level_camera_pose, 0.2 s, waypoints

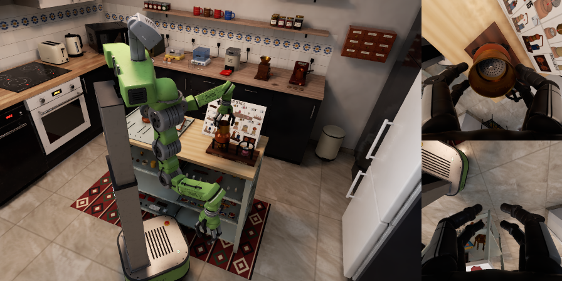R 45 1038 726, -6 100 -8, 78 0 -62, 31, tips 18 -24 147, 18 23 146, -18 24 147, -18 -24 146. L 139 898 1465, 0 100 0, 87 0 49, 84, tips 19 50 147, 18 -50 147, -18 -50 147, -18 50 147. Base. Camera 1109, 3 58 82, 100 -6 0
R511759431494600492578500438031t500500500i500500500m500500500r500500500 L535724616500600500587500549084t500500500i500500500m500500500r500500500 B500500500

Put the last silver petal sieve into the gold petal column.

Ri500499500 L535720616500600500587500549083t500498500i500501500m500501500r500499500
